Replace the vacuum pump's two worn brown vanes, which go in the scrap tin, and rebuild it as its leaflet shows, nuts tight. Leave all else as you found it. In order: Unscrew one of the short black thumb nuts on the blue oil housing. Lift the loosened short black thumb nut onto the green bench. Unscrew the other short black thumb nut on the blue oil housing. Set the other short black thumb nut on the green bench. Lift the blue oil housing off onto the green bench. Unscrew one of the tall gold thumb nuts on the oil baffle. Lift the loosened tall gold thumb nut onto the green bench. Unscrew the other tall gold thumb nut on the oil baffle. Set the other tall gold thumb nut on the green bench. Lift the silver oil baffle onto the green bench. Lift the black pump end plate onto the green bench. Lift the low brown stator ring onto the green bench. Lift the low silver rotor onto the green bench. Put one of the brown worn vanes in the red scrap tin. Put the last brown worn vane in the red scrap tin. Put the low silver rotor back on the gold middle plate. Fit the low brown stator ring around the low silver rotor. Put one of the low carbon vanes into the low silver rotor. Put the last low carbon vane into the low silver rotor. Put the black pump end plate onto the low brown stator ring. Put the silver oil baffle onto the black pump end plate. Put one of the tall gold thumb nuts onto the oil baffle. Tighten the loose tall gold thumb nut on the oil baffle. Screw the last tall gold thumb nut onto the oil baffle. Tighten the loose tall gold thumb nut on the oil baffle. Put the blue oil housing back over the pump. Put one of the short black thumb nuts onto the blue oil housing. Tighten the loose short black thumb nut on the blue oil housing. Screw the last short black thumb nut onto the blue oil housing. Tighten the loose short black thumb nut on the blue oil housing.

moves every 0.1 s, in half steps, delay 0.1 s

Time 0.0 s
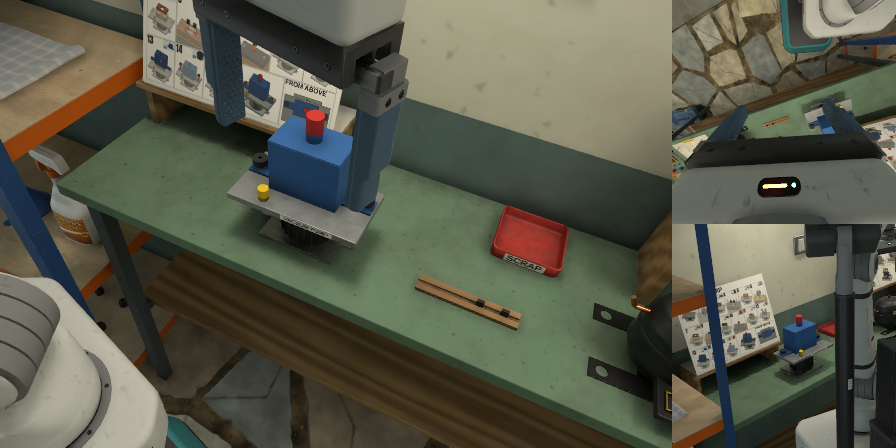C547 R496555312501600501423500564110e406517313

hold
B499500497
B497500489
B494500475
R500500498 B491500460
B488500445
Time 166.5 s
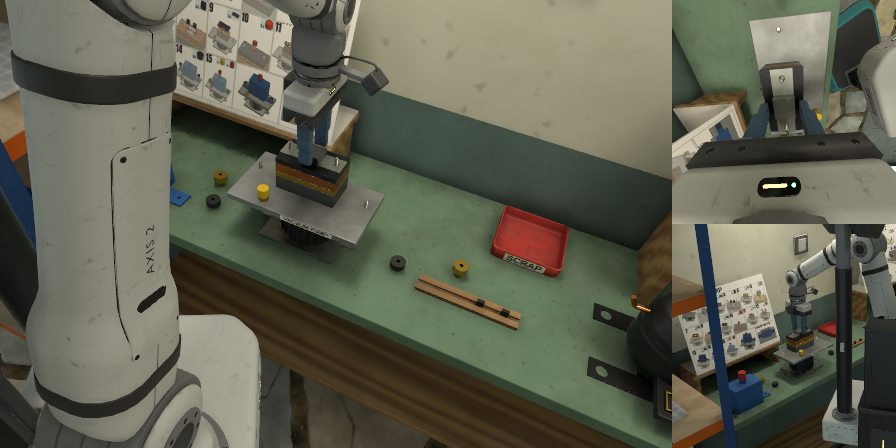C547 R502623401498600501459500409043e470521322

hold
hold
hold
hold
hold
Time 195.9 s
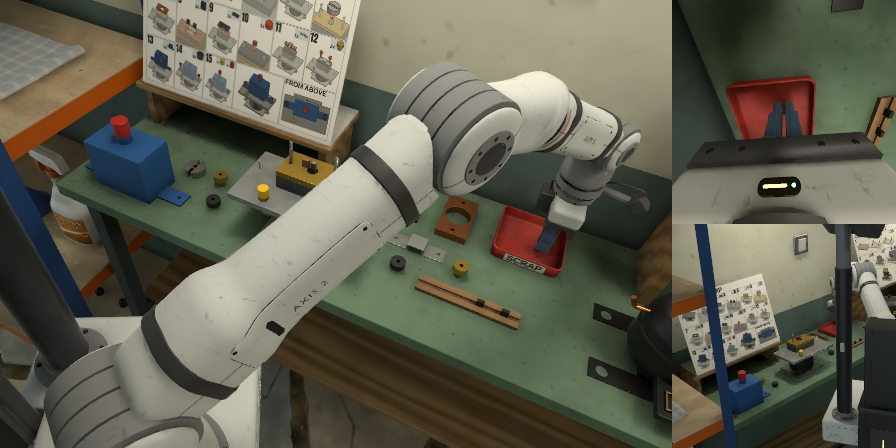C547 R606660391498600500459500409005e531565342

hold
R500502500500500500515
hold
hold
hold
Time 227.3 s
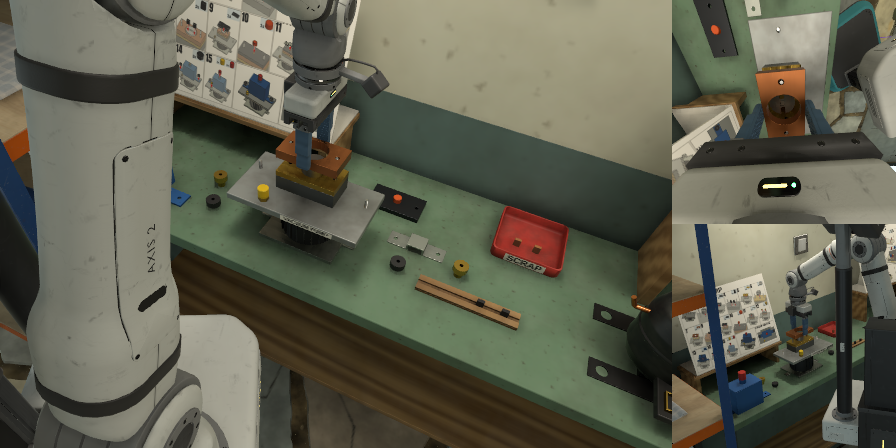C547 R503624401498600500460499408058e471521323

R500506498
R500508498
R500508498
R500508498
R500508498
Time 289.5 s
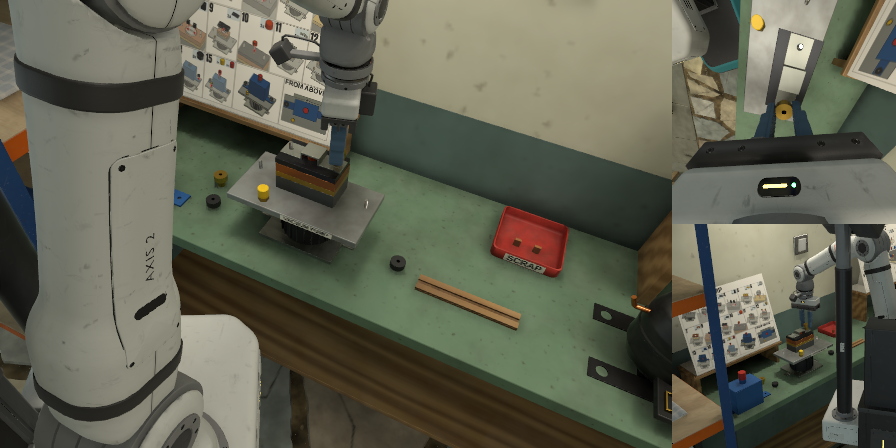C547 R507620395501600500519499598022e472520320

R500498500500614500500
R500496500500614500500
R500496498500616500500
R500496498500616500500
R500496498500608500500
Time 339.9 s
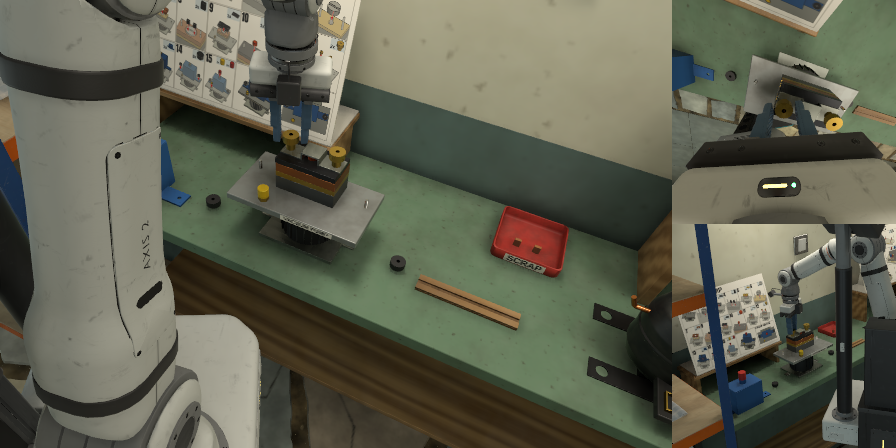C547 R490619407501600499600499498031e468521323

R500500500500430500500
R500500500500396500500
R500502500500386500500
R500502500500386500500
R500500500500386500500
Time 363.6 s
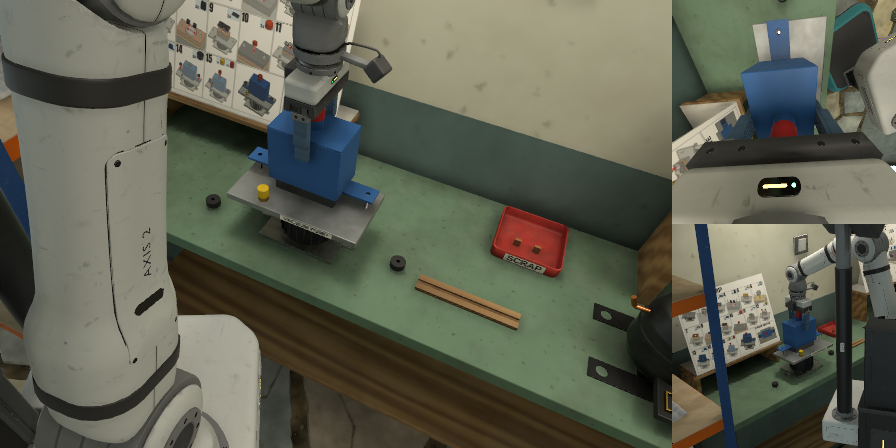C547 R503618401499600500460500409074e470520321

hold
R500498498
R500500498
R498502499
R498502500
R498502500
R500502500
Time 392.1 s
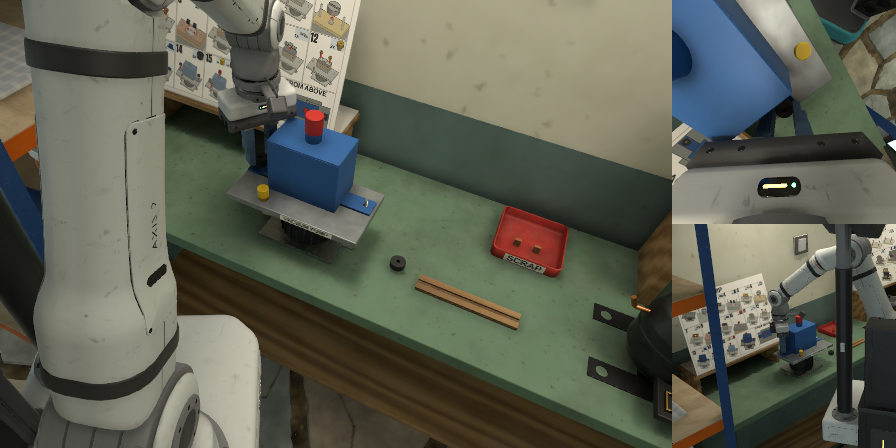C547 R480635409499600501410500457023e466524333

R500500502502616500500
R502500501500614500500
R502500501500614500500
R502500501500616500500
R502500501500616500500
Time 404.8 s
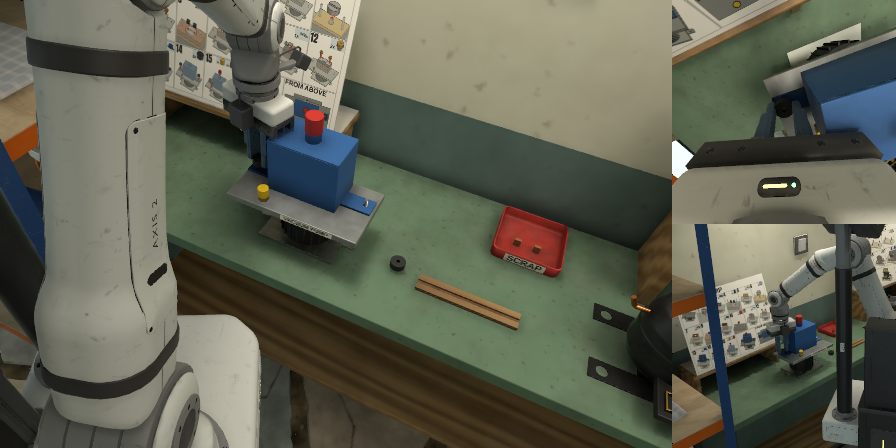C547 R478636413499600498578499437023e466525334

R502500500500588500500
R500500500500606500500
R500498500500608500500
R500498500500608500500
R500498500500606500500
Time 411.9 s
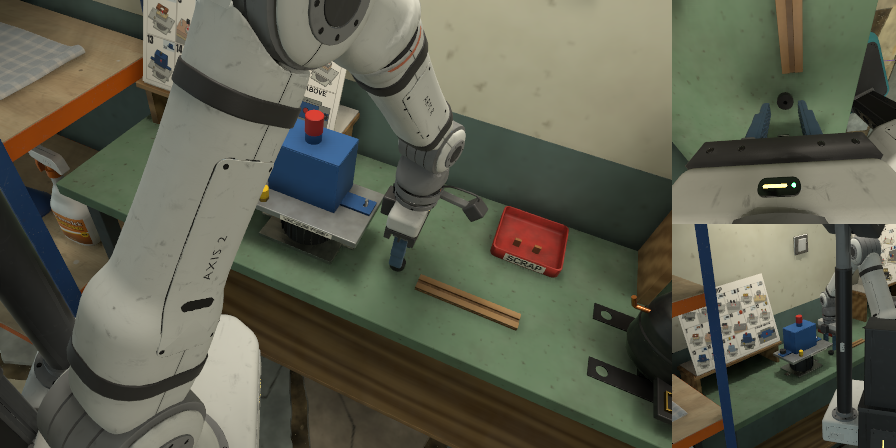C547 R541657381498600500459499409039e494530332

R495528497
R496528499
R498518499
R498510499
hold
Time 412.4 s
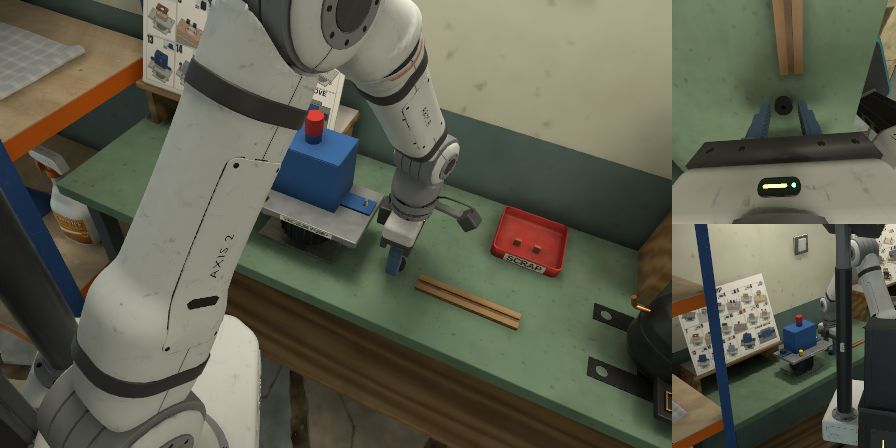C547 R540662380498600500459499409039e496532334

hold
R500500500500498500480
hold
hold
hold
hold
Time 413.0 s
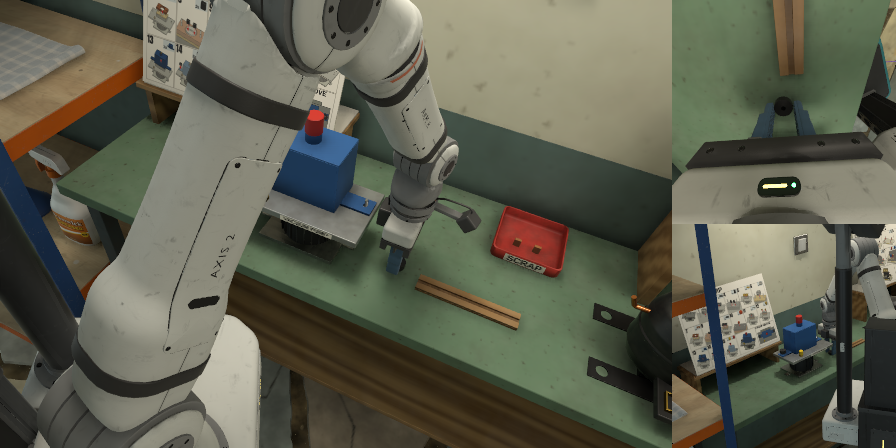C547 R540662380498600500460499408024e496532334

hold
R500500500500500500495
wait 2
R500480498
R500458498
R498436500500498500500
R493420506500494500500
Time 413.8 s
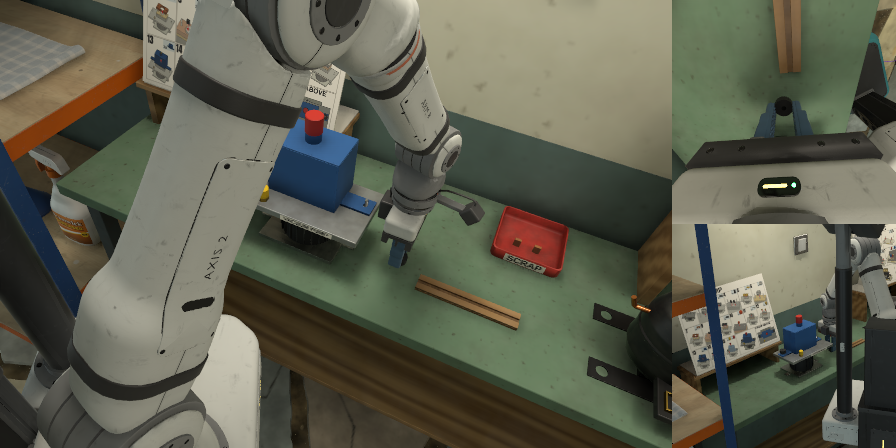C547 R540657380498600500460499408023e494530332

R481402513500484500500
R466392521500472500500
R454406528500460500500
R449432534500452500500
R451464533500450500500
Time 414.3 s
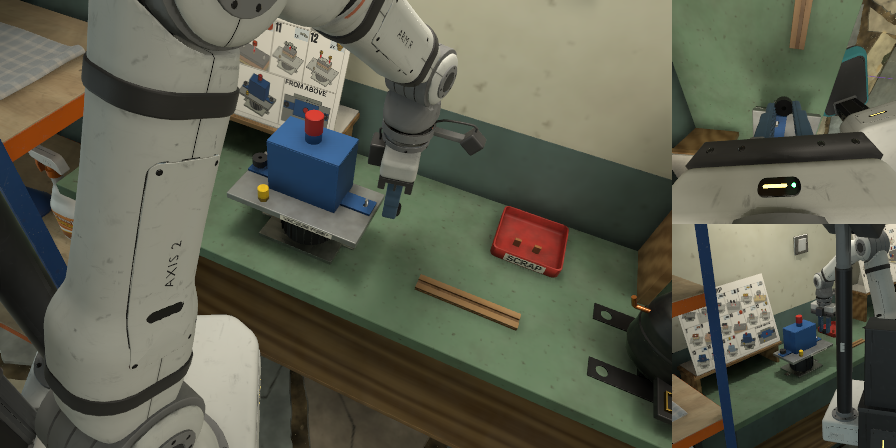C547 R532632386499600500483500401023e482523322

R458488529500456500500
R473506517500472502500
R487514507
R496512501500498500500
R498506500
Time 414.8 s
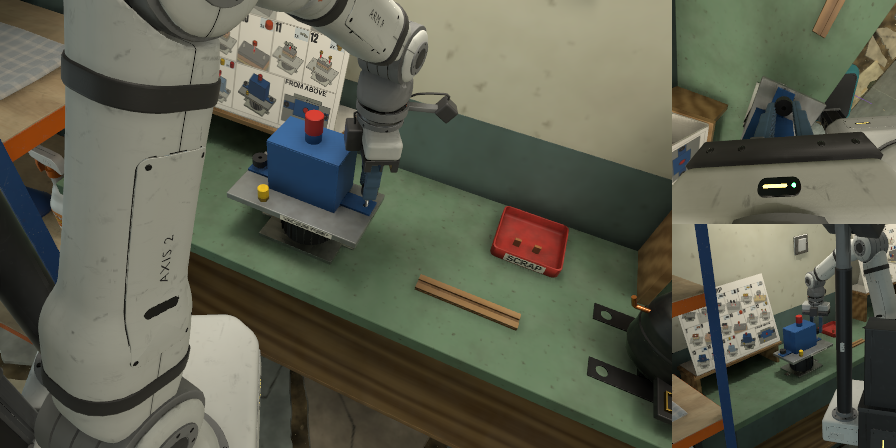C547 R524631392498600500510500400023e478522323

R500502500500500500500
hold
R500500500
hold
hold
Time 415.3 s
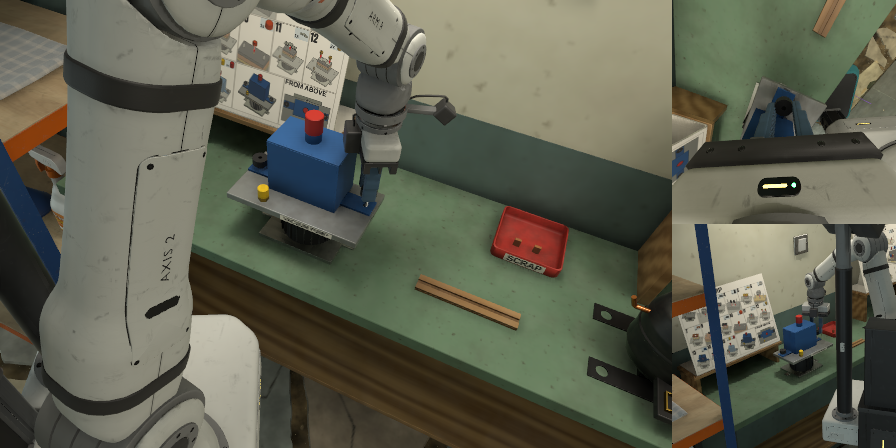C547 R524632392498600499510500401023e479522323

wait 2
R500502502
R500506502
R500510502
R500508500
R500504500
hold
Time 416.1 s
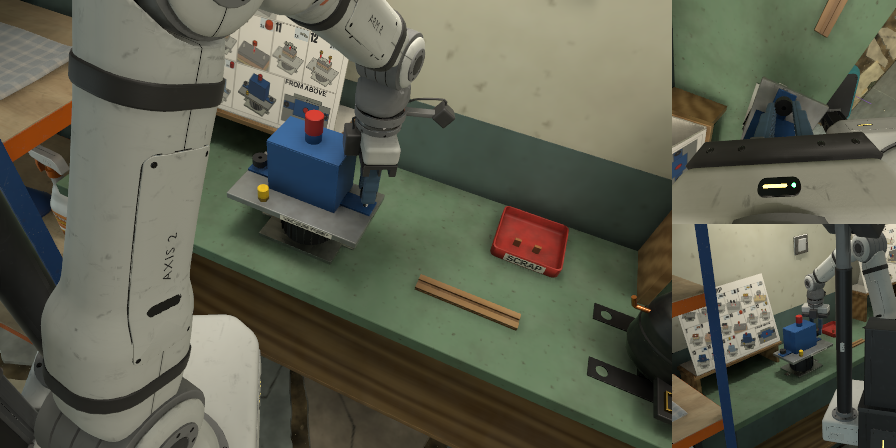C547 R524633392498600500510500401023e479523324

R498500499
hold
R501498498
R502500500
R500500502
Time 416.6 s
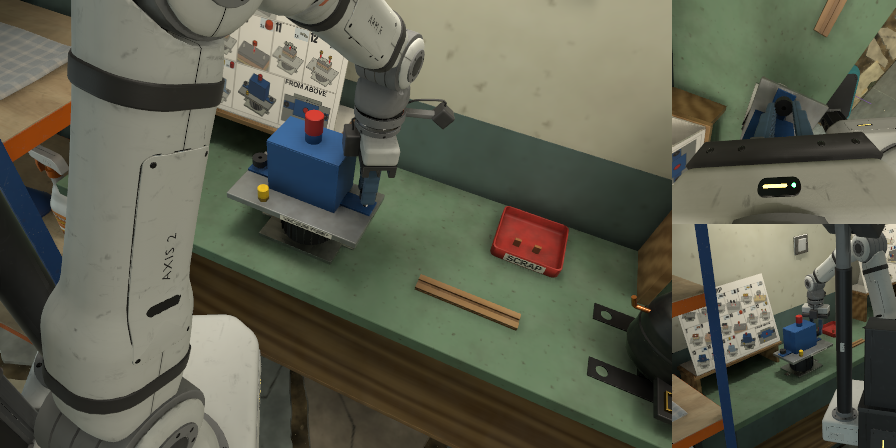C547 R524633392498600500510500401023e479523324

R499502502
R499502496
hold
R502500501
R503502503
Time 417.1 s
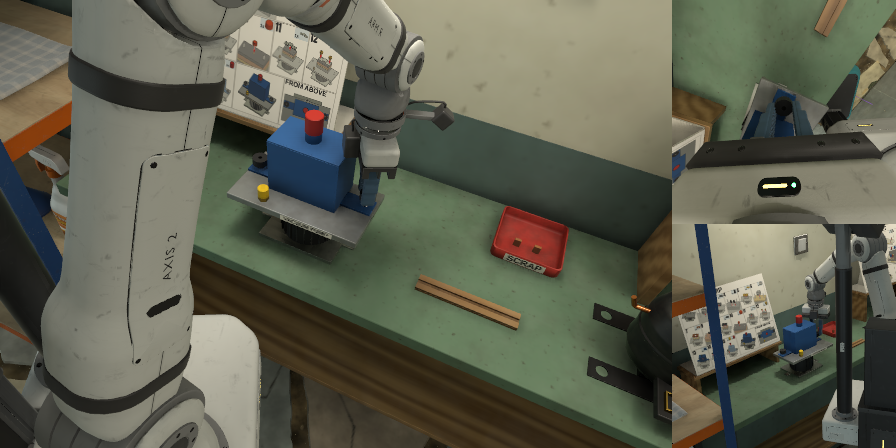C547 R524634392498600500510500401023e479523324

R500504502
R500506500
R500506500
R500506500
hold
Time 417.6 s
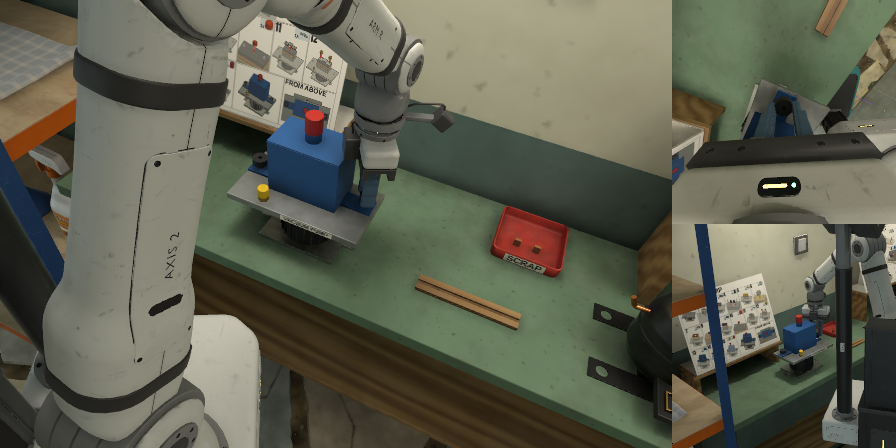C547 R524635392498600499510500401023e480523325

hold
hold
R500500500500548500500
R500500502500594500500
R500500502500614500500
R500500502500616500500
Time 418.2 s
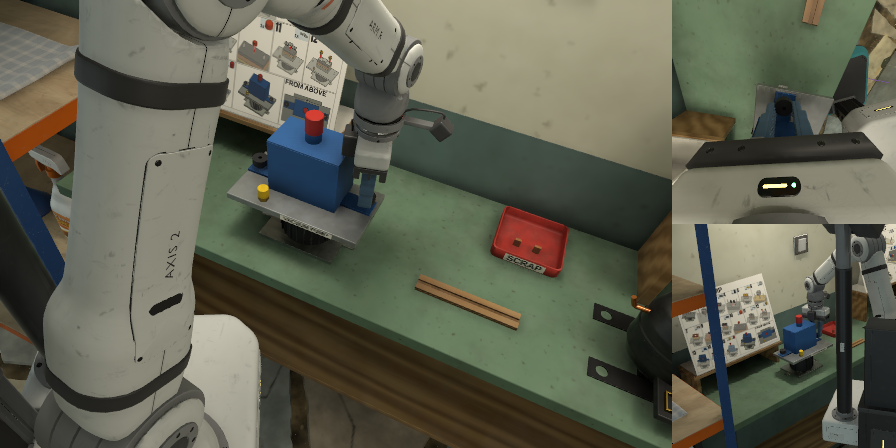C547 R524635391498600500477499403023e480523325

R502500501500618500500
R502500501500616500500
R502500500500616500500
R504500499500616500500
R504500499500618500500
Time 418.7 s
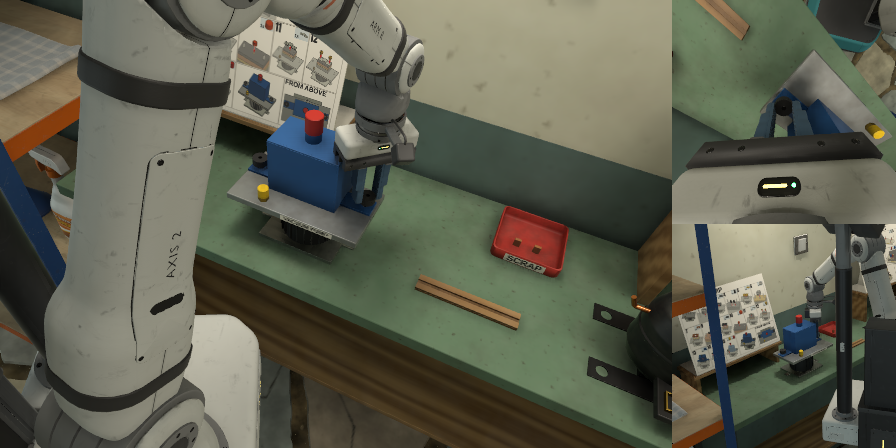C547 R524635389499600502404500473023e480523325

R504500499500618500500
R504500499500616500500
R504500499500616500500
R501502498500616500500
R501502498500616500500
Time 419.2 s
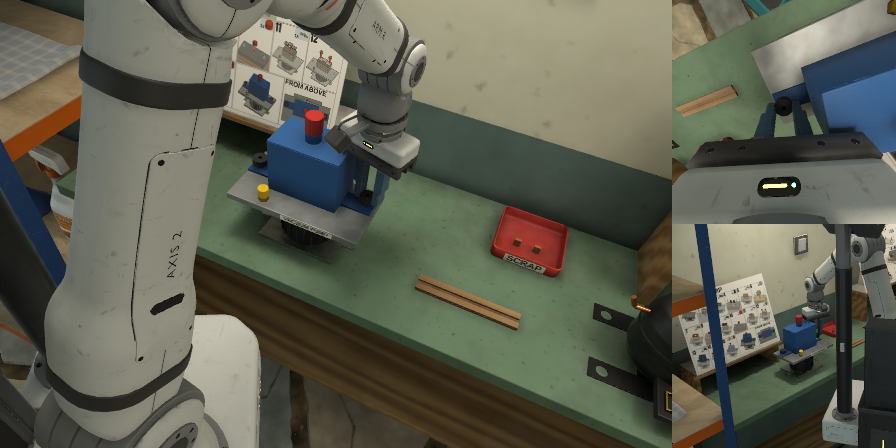C547 R523635388501600502430499571023e480523325

R501502498500616500500
R501504496500618500500
R499504496500618500500
R499504496500616500500
R499502496500616500500
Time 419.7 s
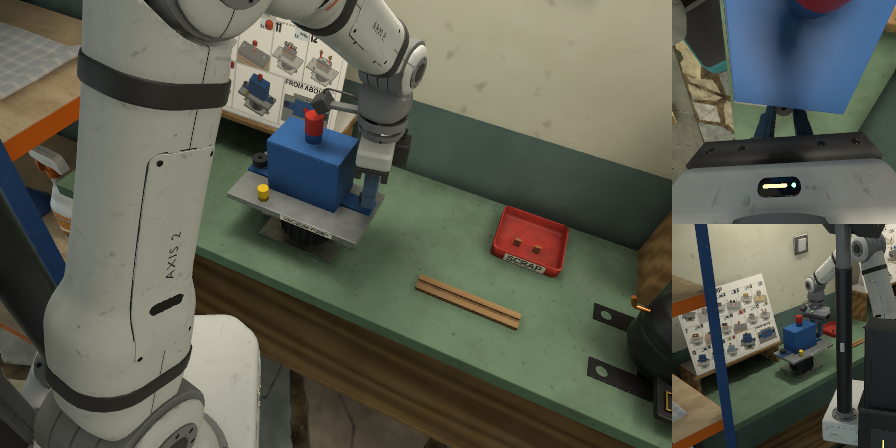C547 R521635389502600500529499596023e480523325

R500502498500616500500
R498502499500616500500
R498502499500616500500
R498502500500618500500
R498502500500610500500
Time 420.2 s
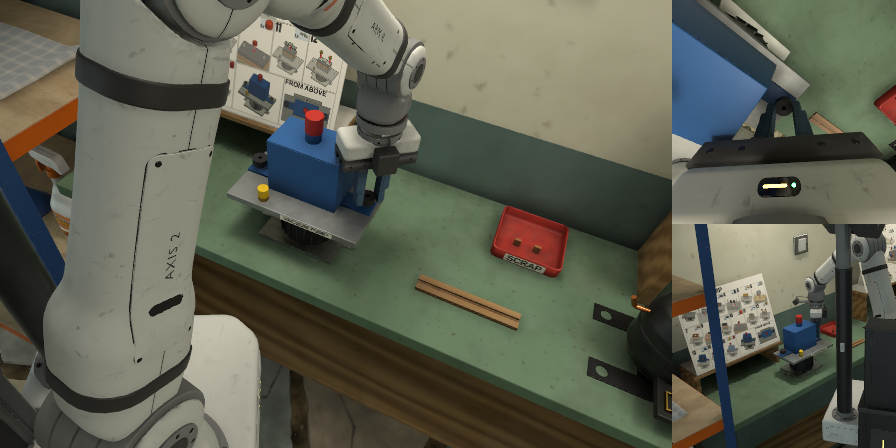C547 R520635391501600498598500521023e480523325

R500502500500570500500
hold
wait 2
R500500500500500500500
hold
hold
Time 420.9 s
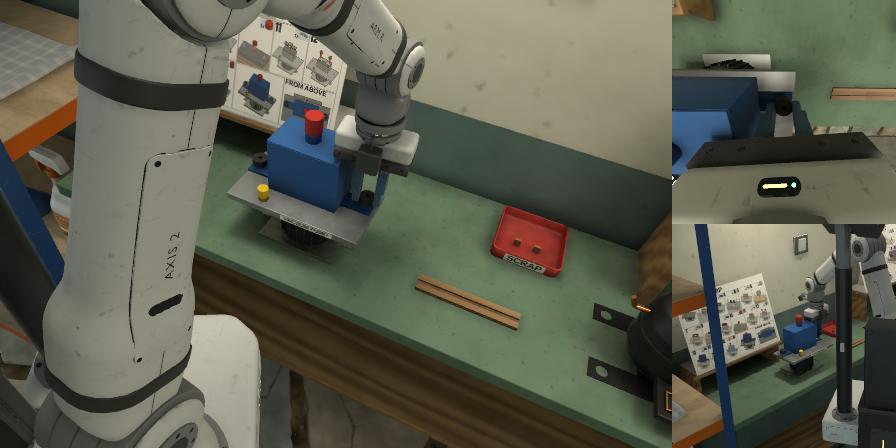C547 R521635392500600498595500469023e480523325

hold
R500500500500500500515
R500500500500500500509
hold
hold
R500500502500482500500
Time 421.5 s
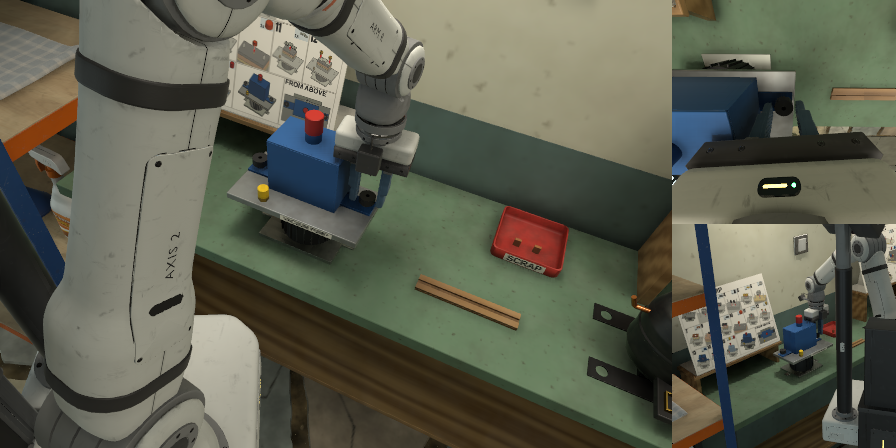C547 R521635392500600498595500469032e480523325

R501502504500438500500
R499502504500402500500
R500500502500386500500
R500498500500384500500
R502498500500384500500
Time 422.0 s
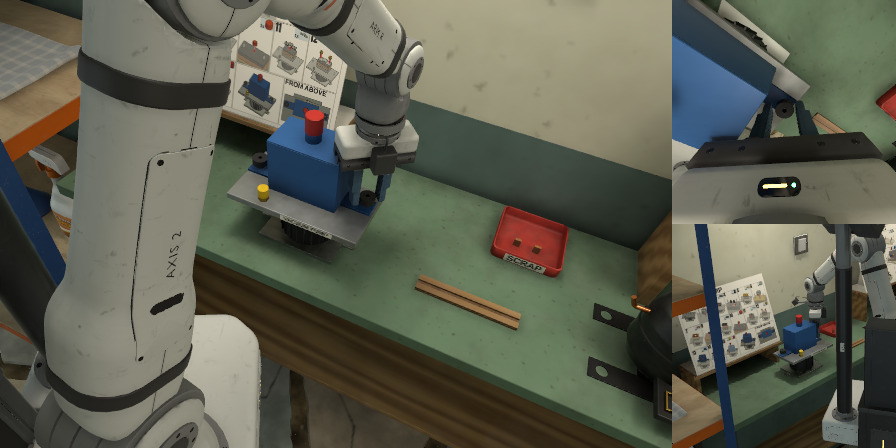C547 R520636391501600498592500539032e480523325

R500498500500386500500
R500500500500386500500
R500500500500384500500
R502500500500384500500
R502500500500384500500
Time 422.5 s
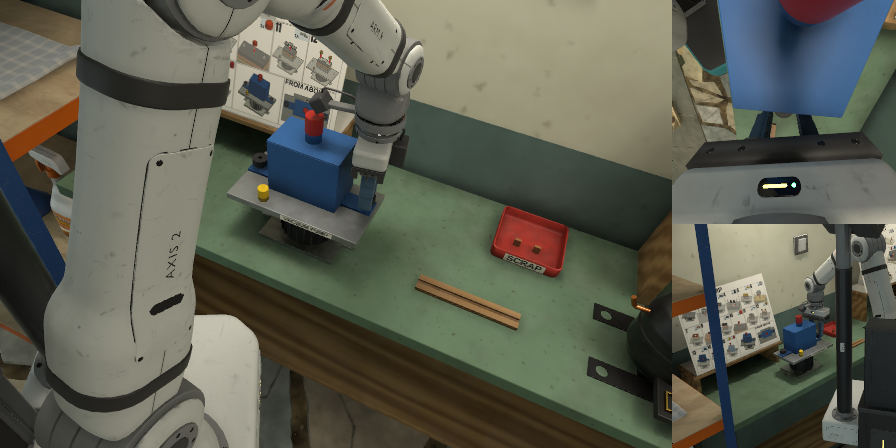C547 R520636389502600500512499599032e480523325

R500500498500386500500
R498498499500386500500
R498498500500384500500
R500500500500384500500
R500500500500384500500
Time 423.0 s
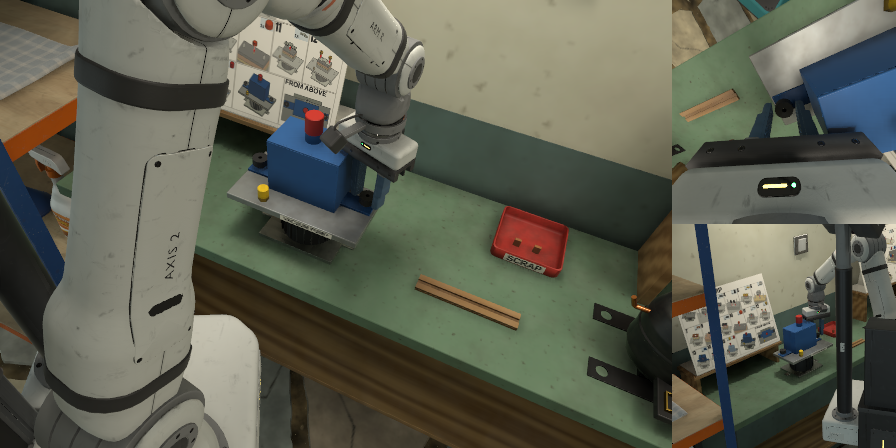C547 R522635387501600502419499559032e480523325

R500500500500386498500
R500500500500386498500
R500500500500384500500
R500500500500384500500
R500500500500384500500
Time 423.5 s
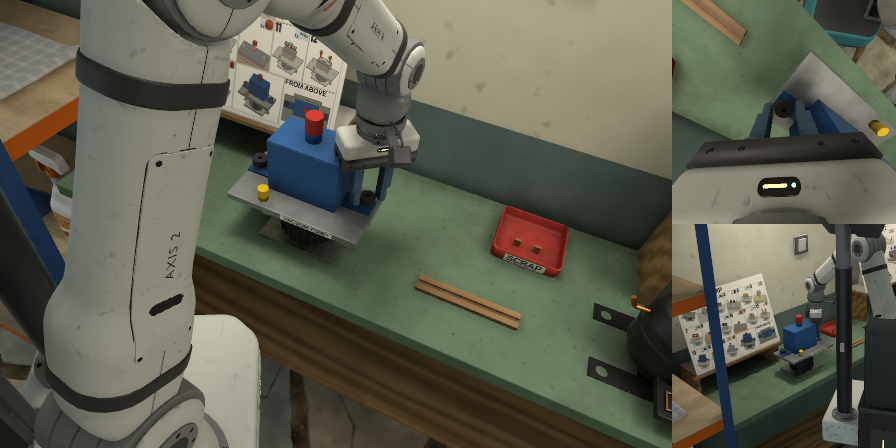C547 R525635389499600502409500459032e480523325

R498500500500384498500
R498500500500386498500
R500498500500386500500
R500498500500384500500
R500500502500384500500
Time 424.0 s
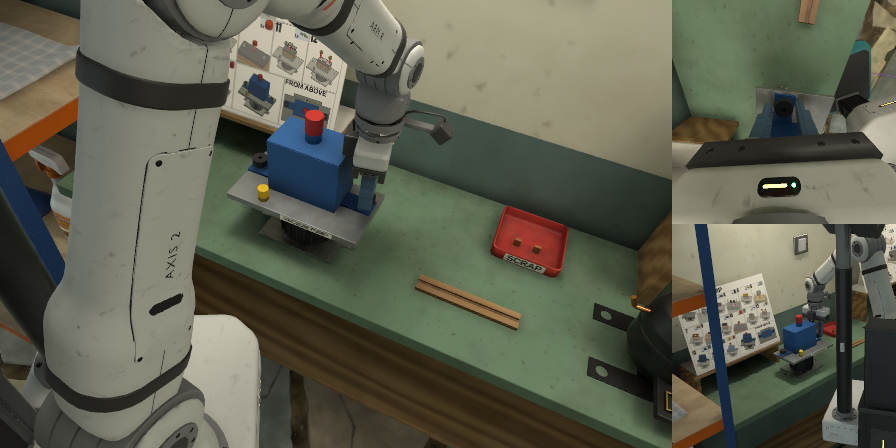C547 R524635391498600500491500400032e480523325

R500500500500402500487
R500500500500446500500
hold
hold
hold
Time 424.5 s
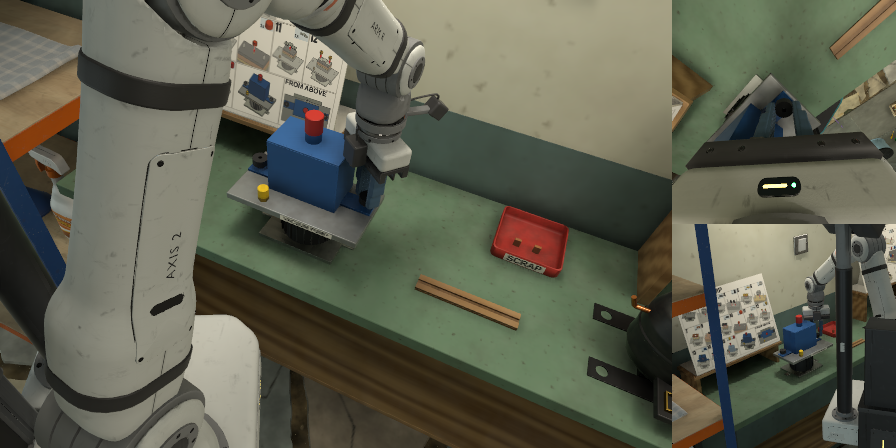C547 R523635392499600499545500411023e480523325

R500500502500500500500
R500500502500500500495
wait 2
R500500502500548500500
R498500500500594500500
R498500500500614500500
R498500500500616500500
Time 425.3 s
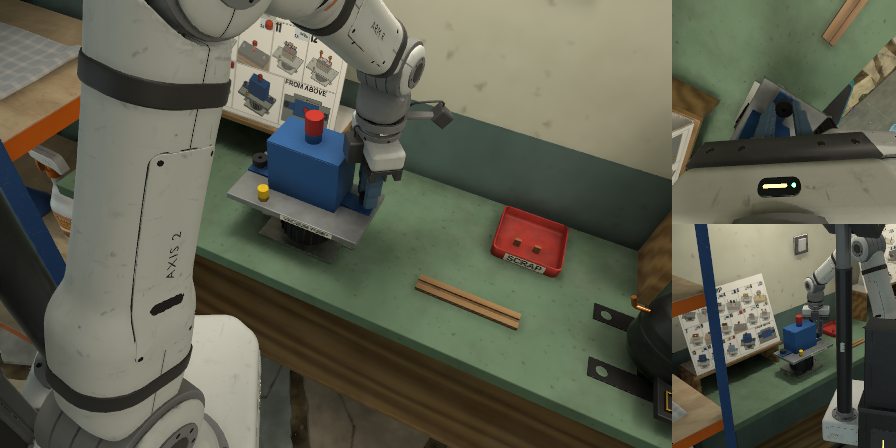C547 R524635392498600499514500401023e480523325

R500500502500618500500
R500500502500616500500
R500500500500616500500
R500500500500616500500
R500500500500616500500
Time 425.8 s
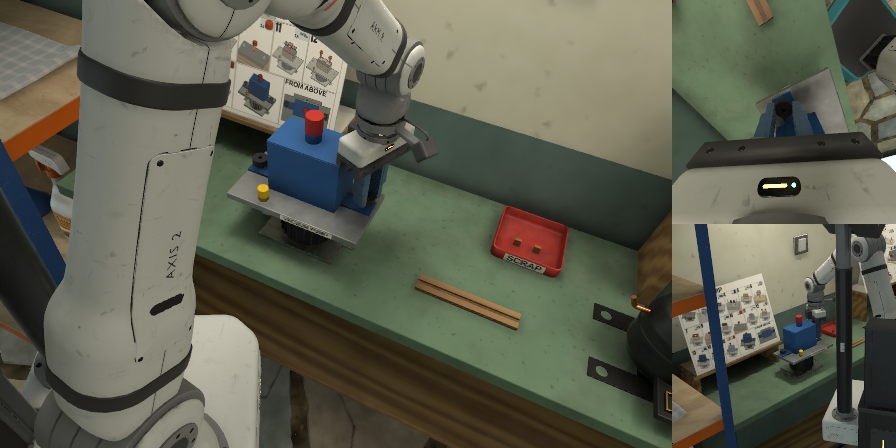C547 R525636389499600501421500439023e480523325

R500500500500614500500
R500500500500614500500
R500500500500616500500
R500500500500616500500
R500502500502616500500
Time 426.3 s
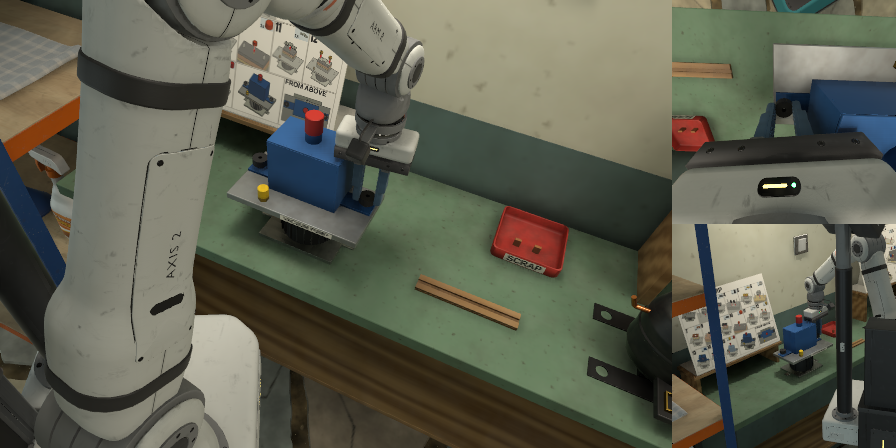C547 R523636388500600502408500539023e480523325

R500502500502616500500
R500502500500616500500
R500502498500614500500
R498502499500614500500
R498502499500616500500
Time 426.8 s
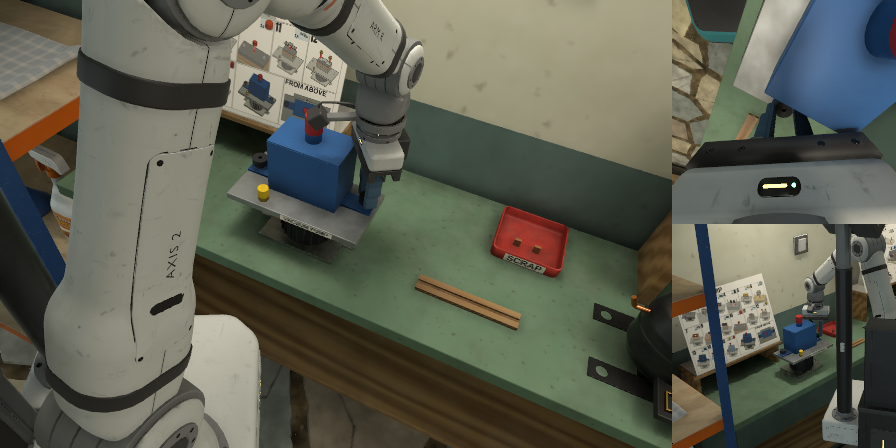C547 R521636388502600501489500599023e480523325

R498500499500616500500
R498500499500616500500
R498500499502616500500
R498500499502616500500
R498500499500614500500
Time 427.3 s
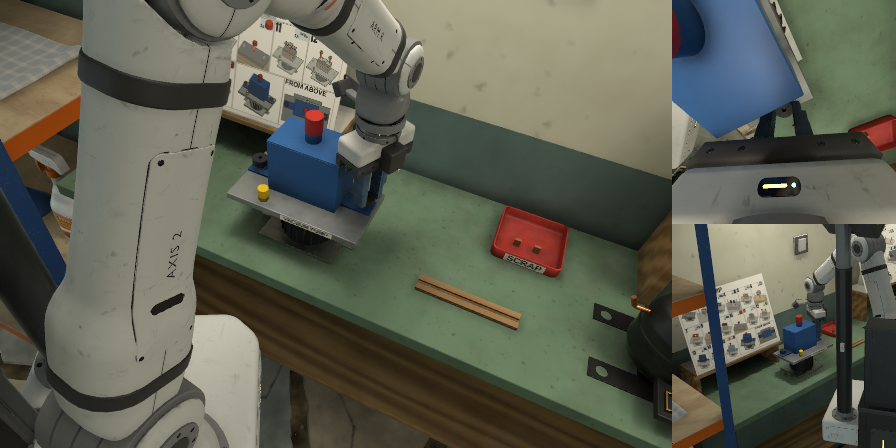C547 R520636391502600499581499558023e480523325

R498500500500614500500
R500500500500608500500
R500500500500570500500
hold
hold
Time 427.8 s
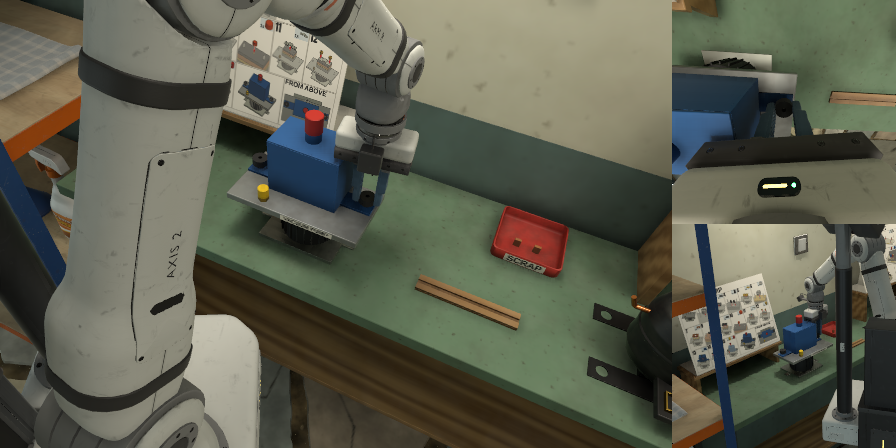C547 R521636392500600498596499471023e480523325

hold
R500500500500500500514
R500500500500500500509
hold
hold
R500500500500474500500
